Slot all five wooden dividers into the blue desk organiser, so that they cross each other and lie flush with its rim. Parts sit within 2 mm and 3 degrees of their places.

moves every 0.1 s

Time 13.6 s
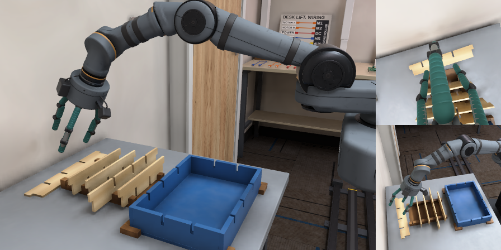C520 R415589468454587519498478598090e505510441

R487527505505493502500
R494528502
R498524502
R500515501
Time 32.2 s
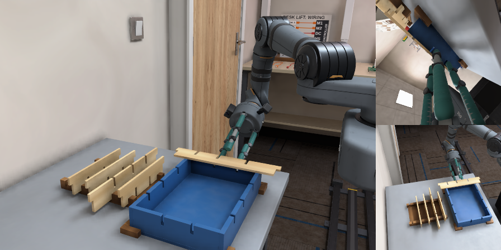C520 R530598464461534415514594531045e563518508

R496504489
R498502494
hold
hold
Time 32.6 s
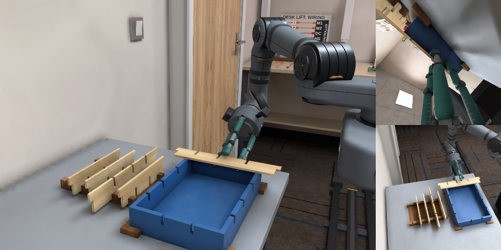C520 R529600460460534415514594531045e561518507

R500500500500500500474
hold
hold
hold
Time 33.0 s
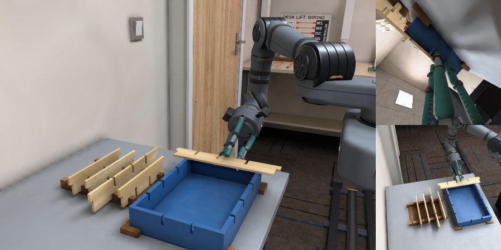C520 R529600460460534415514594531029e561518507

hold
hold
hold
hold
R500498500501500500490
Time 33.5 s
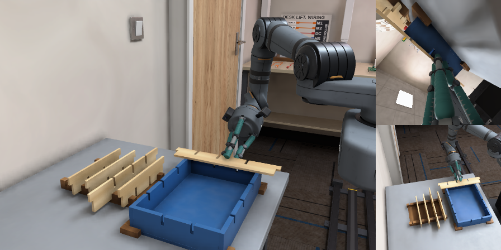C520 R529600460460534415514594531020e561518507

R500496500
R499495500
R499494500500500500491
R499495499500500500492
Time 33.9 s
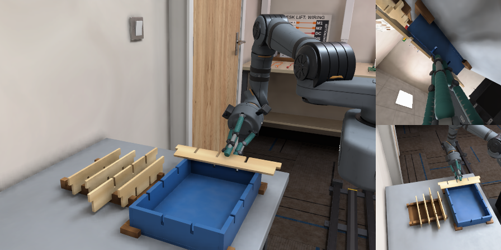C520 R528597460460534415514594531014e561516507

R500497499501499499493
R500498500501499499494
R499498500500500500494
R499499500500500500494
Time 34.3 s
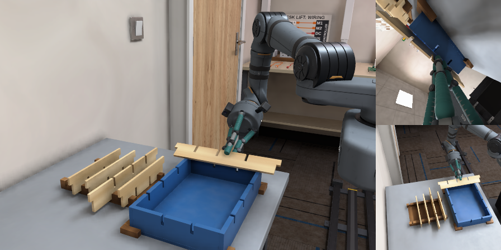C520 R528596460461534415514594531011e561514506

hold
hold
R500492500
R500482500
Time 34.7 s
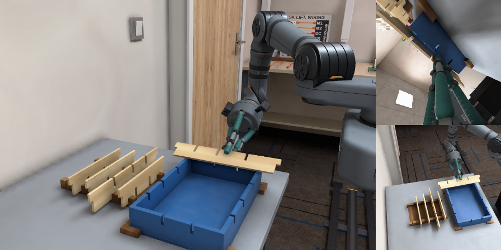C520 R528596460461534415514594531011e561513505

R500467500
R499456500
R500462500
R501475499
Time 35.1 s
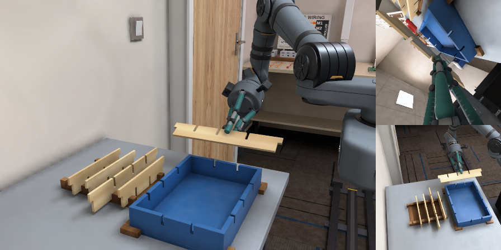C520 R528581460461536415515593533011e562498500

R499489499500500501500
R498497498503499502500
R496500494507497504500
R495501492511495506500
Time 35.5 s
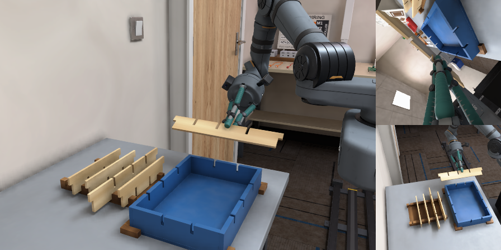C520 R527576458461539416511592538011e561494496

R492501489516493507500
R490502486520492508500
R489502484522489508500
R488501484523487508500
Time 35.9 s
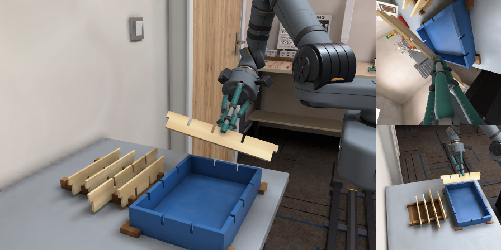C520 R523577453466557425494578562011e557483481

R487501484523486508500
R488501484522485508500
R488501484522484506500
R488501484522483505500
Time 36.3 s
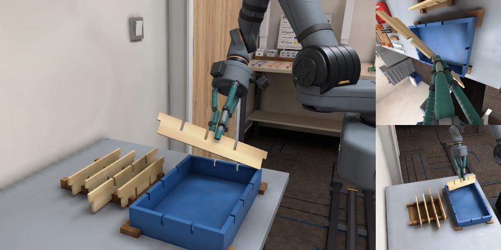C520 R518578446473577442470551581011e553472459

R488501483521481504500
R488501484520481503500
R488501485520481502500
R488500486520479502500
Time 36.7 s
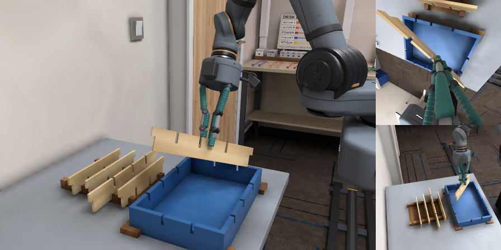C520 R512578439483591462444523580011e551467437

R488500485519479500500
R487500485519479498500
R487500485518479497500e494501463
R488499486515481497500e493503468
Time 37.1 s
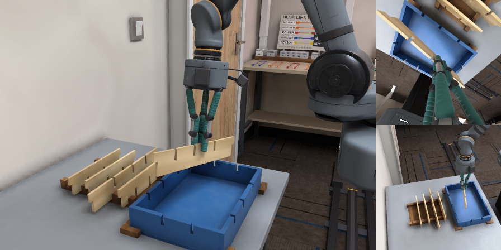C520 R507578432494599486421504561011e549466420

R490499488512484497500e493503476
R493500492510487497500
R495501494507491497500
R498502495504495498500
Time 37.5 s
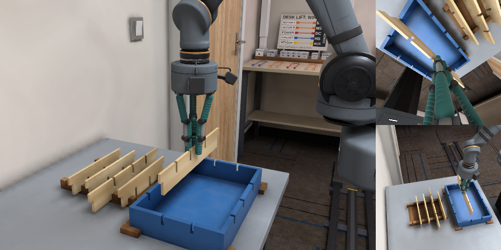C520 R503578428500600501410500544011e546467412

R500504498502497499500
R501505500
R500506500
R500505500
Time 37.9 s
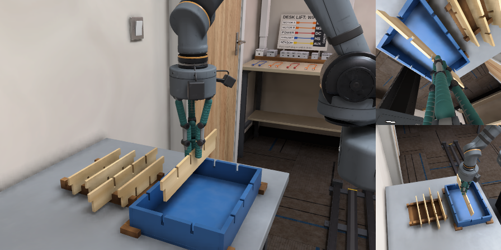C520 R503581428501600503409500542011e544468411

R500503500
R500502500
hold
hold
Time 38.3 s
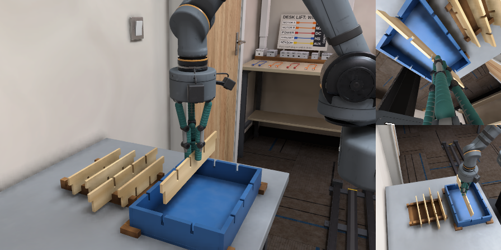C520 R503582427501600503409500542011e544468412

hold
R500501500
R500504500
R500508500499500500500
R501510499
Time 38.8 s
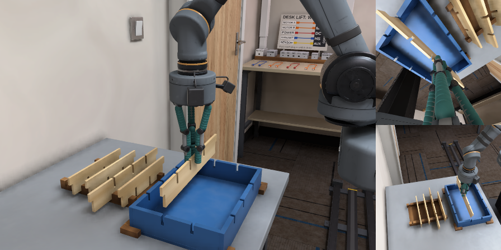C520 R503584427501600502409500542011e542469412

R501508500499500501500
R501505500
R500503500
R500504500
